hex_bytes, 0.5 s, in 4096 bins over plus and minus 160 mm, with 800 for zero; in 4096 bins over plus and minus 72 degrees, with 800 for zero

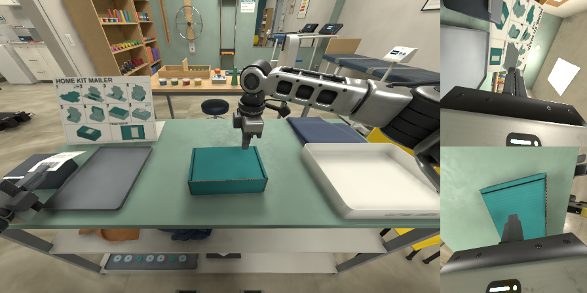R 81 301 366, 0 100 5, 5 5 -100, 0. L -492 314 271, -5 0 100, 0 -100 0, 0. Base. Head 0 40. Camera 447, 0 64 77, 100 0 0

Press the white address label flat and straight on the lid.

98467E7C97B67F6800FFA206803872800800800FF8800800800800800
